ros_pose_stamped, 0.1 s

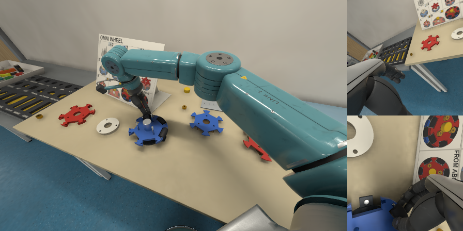R 565 -63 43, -60 -21 -77, 80 -18 -57, 19, tips 15 30 124, 24 64 125, 6 64 125. L 331 438 268, 0 0 -100, -100 0 0, 96, tips 15 12 123, 21 -106 124, 4 -106 125. Base. Head -23 44. Camera 202 -31 383, 66 -27 -70, -38 -92 0
right_pose: {position: {x: 0.5651, y: -0.0628, z: 0.0434}, orientation: {x: -0.702, y: -0.627, z: 0.313, w: 0.128}}
right_gripper: {position: 0.0191}
right_thumb: {thumb_x: 0.0153, thumb_y: 0.0297, thumb_z: 0.1242}
right_index: {index_x: 0.0243, index_y: 0.0636, index_z: 0.1252}
right_middle: {middle_x: 0.0062, middle_y: 0.0640, middle_z: 0.1252}
left_pose: {position: {x: 0.3310, y: 0.4376, z: 0.2679}, orientation: {x: -0.707, y: 0.707, z: 0.000, w: 0.000}}
left_gripper: {position: 0.0960}
left_thumb: {thumb_x: 0.0151, thumb_y: 0.0120, thumb_z: 0.1231}
left_index: {index_x: 0.0212, index_y: -0.1057, index_z: 0.1242}
left_middle: {middle_x: 0.0040, middle_y: -0.1062, middle_z: 0.1253}
base: {forward: 0.0000, left: 0.0000, turn_left: 0.000}
head: {pan: -0.393, tilt: 0.773}

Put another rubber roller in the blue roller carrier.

right_pose: {position: {x: 0.5655, y: -0.0618, z: 0.0444}, orientation: {x: -0.702, y: -0.627, z: 0.313, w: 0.128}}
right_gripper: {position: 0.0166}
right_thumb: {thumb_x: 0.0153, thumb_y: 0.0307, thumb_z: 0.1242}
right_index: {index_x: 0.0243, index_y: 0.0626, index_z: 0.1252}
right_middle: {middle_x: 0.0062, middle_y: 0.0630, middle_z: 0.1252}
left_pose: {position: {x: 0.3310, y: 0.4375, z: 0.2680}, orientation: {x: -0.707, y: 0.707, z: 0.000, w: 0.000}}
head: {pan: -0.391, tilt: 0.773}
